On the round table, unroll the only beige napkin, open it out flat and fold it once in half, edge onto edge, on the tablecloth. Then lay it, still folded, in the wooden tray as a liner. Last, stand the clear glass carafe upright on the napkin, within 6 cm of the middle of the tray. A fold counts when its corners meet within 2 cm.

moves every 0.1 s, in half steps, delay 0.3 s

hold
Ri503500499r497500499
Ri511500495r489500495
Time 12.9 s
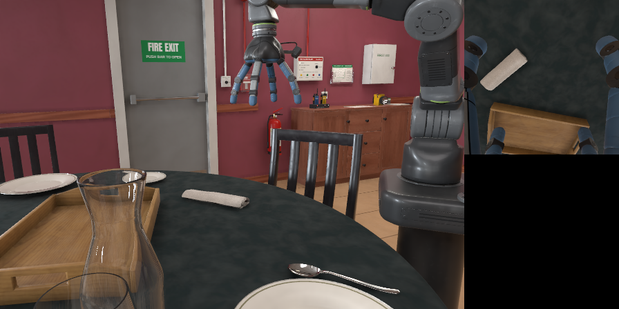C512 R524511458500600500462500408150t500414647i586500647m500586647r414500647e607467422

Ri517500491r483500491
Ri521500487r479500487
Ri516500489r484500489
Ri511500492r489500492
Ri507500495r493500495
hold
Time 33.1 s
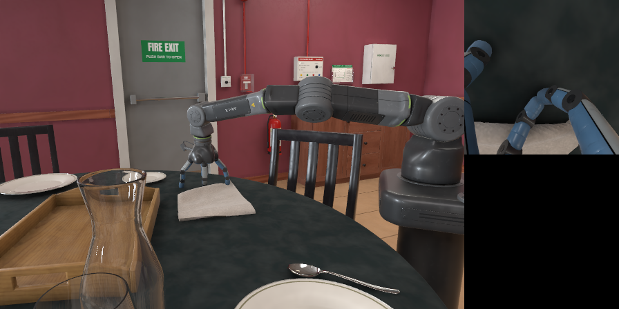C512 R477587524498598520599499515145t500420647i504500645m499581646r493500643e560514471

R495502515
hold
hold
hold
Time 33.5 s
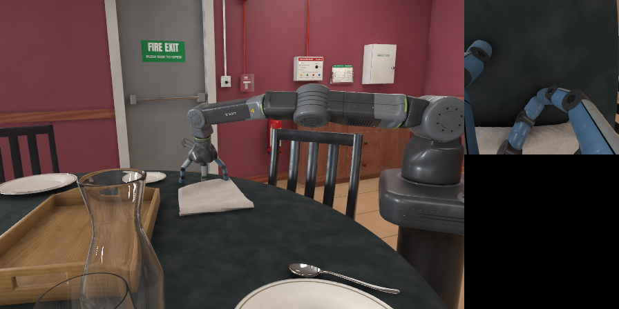C512 R475587535496595530599500515146t500420647i504500645m500581646r493500643e560518477

R501480482
R504458462
R511448429496498501500
R522454402490496498500
R529472381486496496500
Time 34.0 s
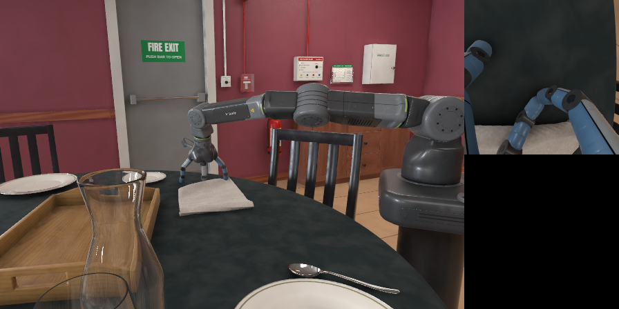C512 R475585534496595530599500515145t500420647i504500645m500581646r493500643e560518476

R535484370483496495500
R538494366481494495500
R538496364481494495500
R538498364481494495500
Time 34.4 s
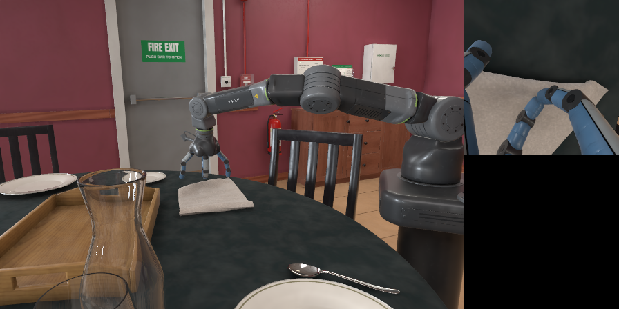C512 R479578518496597525599500517144t500420647i504500645m500580647r493500643e561507462

R538498364479494495500
R538498366479494495500
R537500370481496495500
R530516389485496495500
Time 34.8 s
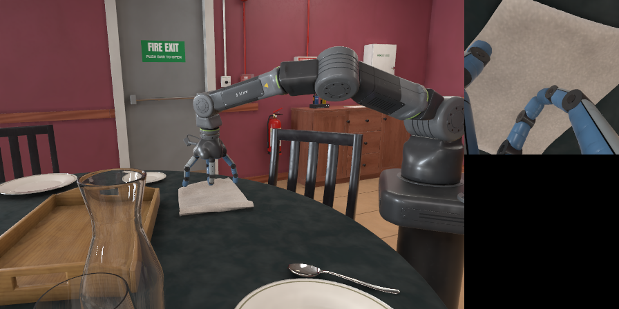C512 R485578494497599514598500521144t500420647i504500645m500580647r493500643e566498447

R524536415486496496500
R514548450
R507548471496500499500
R502534464
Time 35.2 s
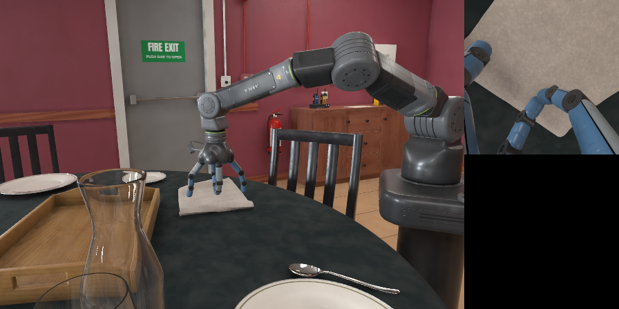C512 R492579473499600503597500524144t500420647i504500645m500580647r493500643e573491437

R503516442
R504506412500502500500
R504504389500504500500
R504504377
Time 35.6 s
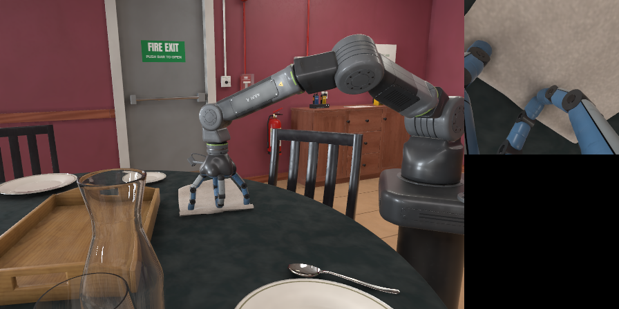C512 R493586465500600500597500524145t500420647i504500645m500580646r493500643e573493434

R503502371500504500500
R503502371
R503504369498504500500
R505502369
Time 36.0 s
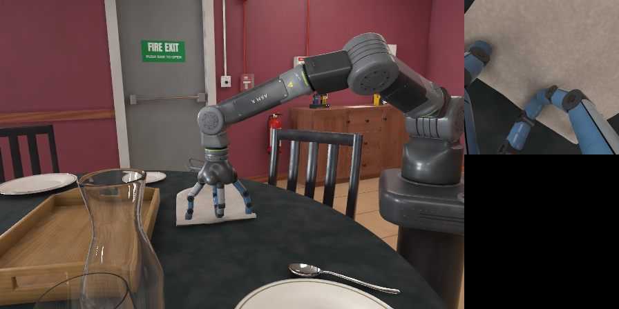C512 R494586447500600500598500522145t500420647i504500645m501581646r493500643e577494427

R505504369498504500500
R505504369500504500500
R503502371500504500500
R503502369500504502500
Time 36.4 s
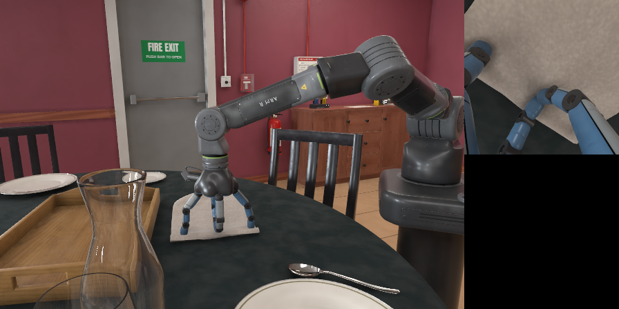C512 R494586425500600500598500520145t500420647i504500645m501581646r493500643e581496420

R503502371
R504504371500504500500
R504502375
R503502391498504500500
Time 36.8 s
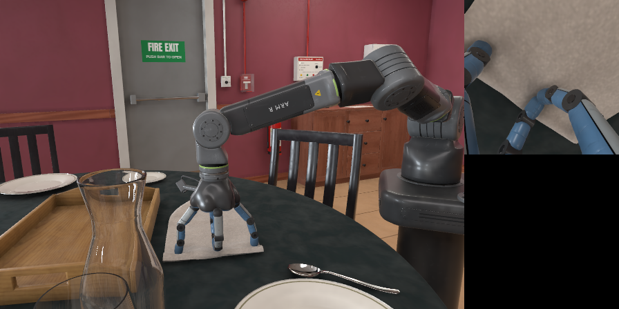C512 R495586403500600500598500518145t500420647i504500645m501581646r493500643e583501415

R501502415
R500504449
R500504474
hold
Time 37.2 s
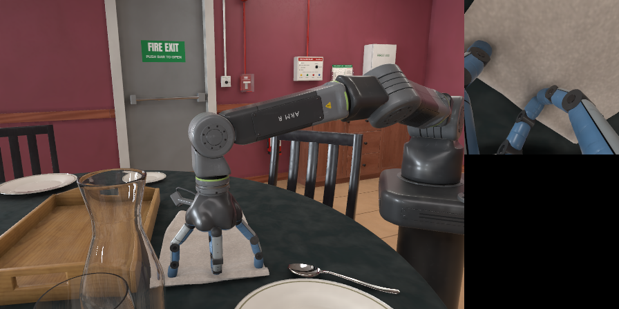C512 R495586383500600500599500516145t500420647i504500645m501581646r493500643e581510413

hold
hold
hold
hold
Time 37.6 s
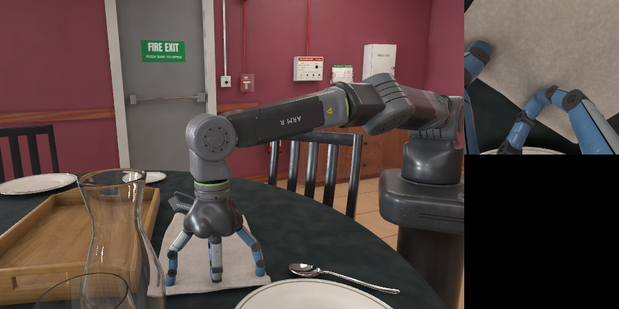C512 R496586378500600500599500516145t500420647i504500645m501581646r493500643e579514414

hold
R498480514
R495460532
R489454567
R486466599502502500500
R484482623
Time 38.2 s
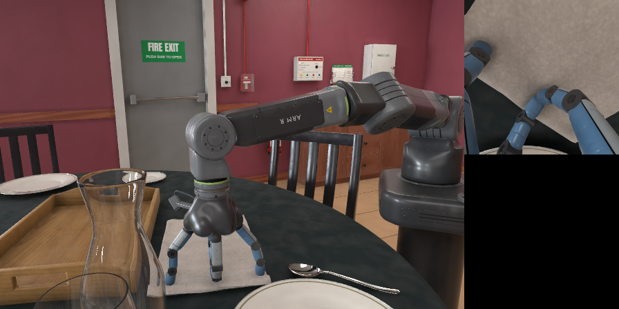C512 R495585379500600499599500516145t500420647i504500645m500580646r493500643e579513414

R485494631500504500500
R484500635
R484502635
R484500635502502500500
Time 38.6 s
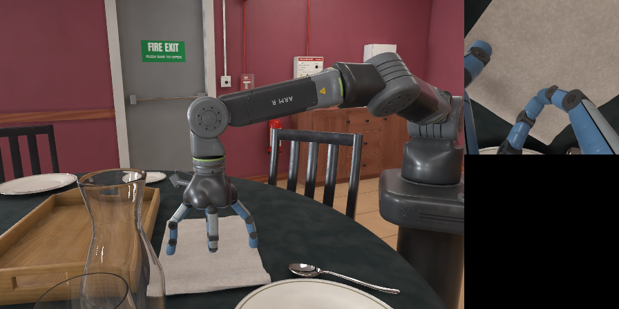C512 R493579396500600500599500515144t500420647i504500645m500580647r493500643e581504415

R482500635502502500500
R482500635502504500500
R483502633
R484510625
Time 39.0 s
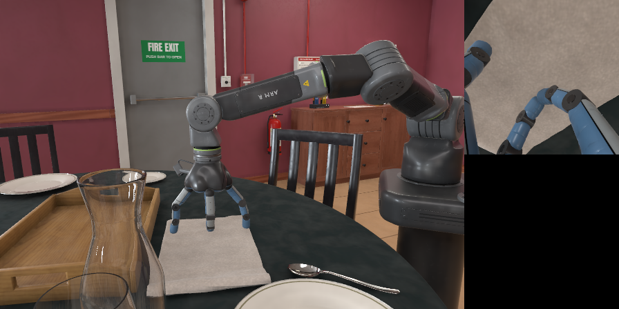C512 R490579419500600500599500513144t500420647i504500645m500580647r493500643e580498419

R488520612500502500500
R492536574
R495544542
R495536530
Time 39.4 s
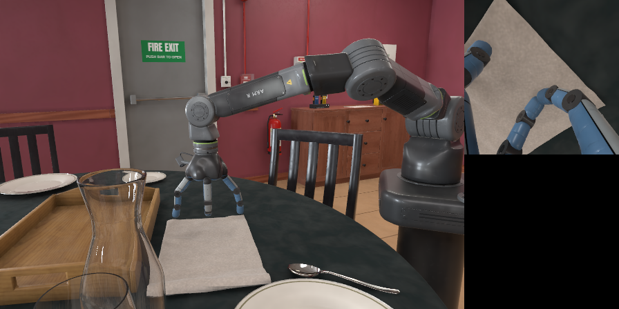C512 R487580442500600500599500512144t500420647i504500645m500580647r493500643e576496427

R491520541
R487506567500498500500
R481502590
R479502604500498500500
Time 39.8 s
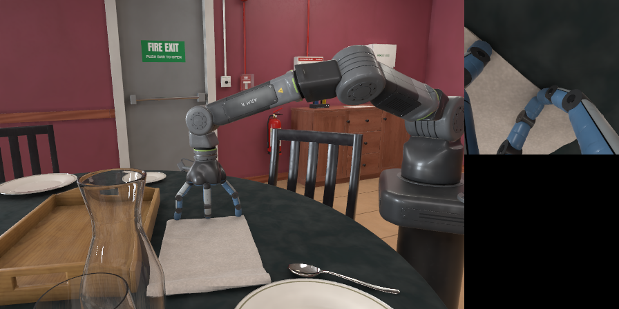C512 R486586450500600500599500511144t500420647i504500645m500580647r493500643e572499431

R478502610500498500500
R478502610500496500500
R478502610
R478502610
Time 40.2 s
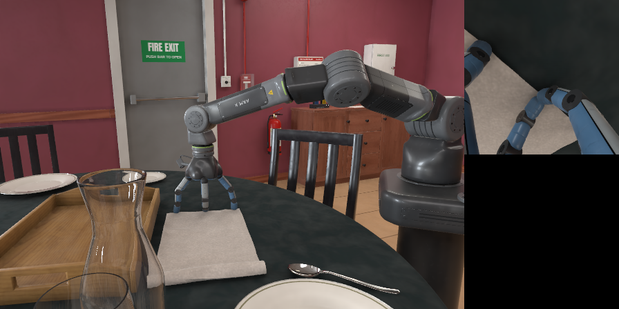C512 R483586465500600500599500512145t500420646i504500645m500580647r493500643e568501438

R479502608500498500500
R481502594
R484502574500498500500
R491502545
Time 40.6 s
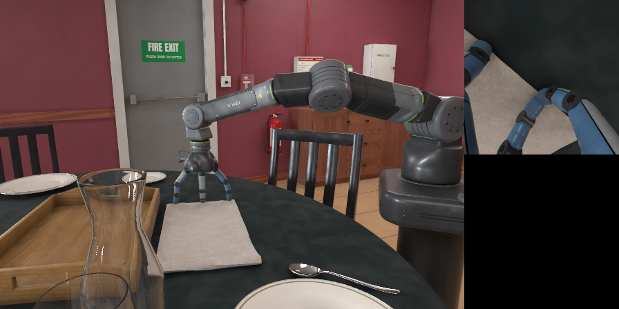C512 R479586484500600500599500514145t500420646i504500645m500580647r493500643e563505451

hold
hold
hold
hold
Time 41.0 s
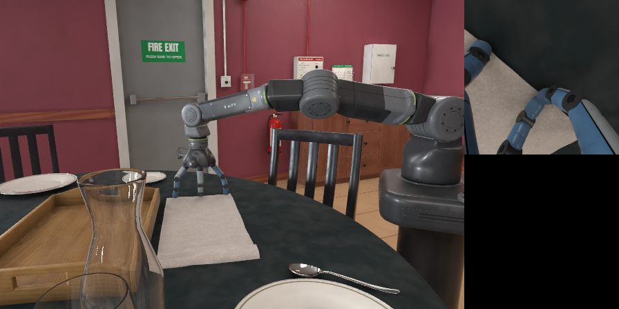C512 R476587496500600499599500515145t500420646i504500645m500580647r493500643e560510463

hold
R501480496
R501462492502504500500
R509456471502522500500
R516468450500546500500
R524482427500568500500
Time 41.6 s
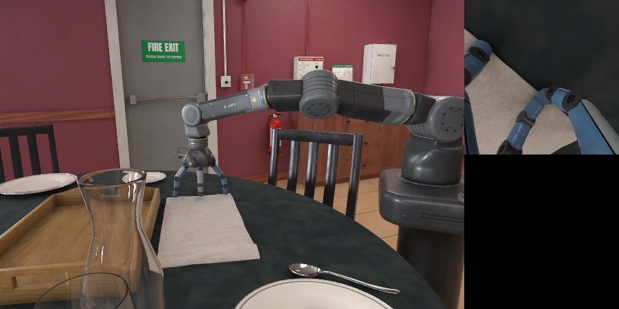C512 R477586496500600499599500515145t500420646i504500645m500580647r493500643e560510463

R530492416500580500500
R531496408500586500500
R533500406500588498500
R533498408500588498500
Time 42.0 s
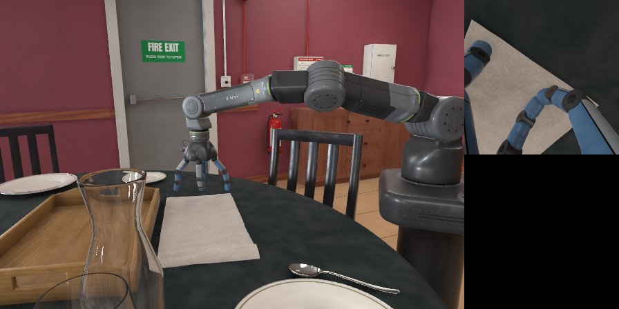C512 R479580489500600500600500493144t500420647i504500645m500580647r493500643e563504455

R533500406500588498500
R533498408500588500500
R533500408500586500500
R533500410500584500500
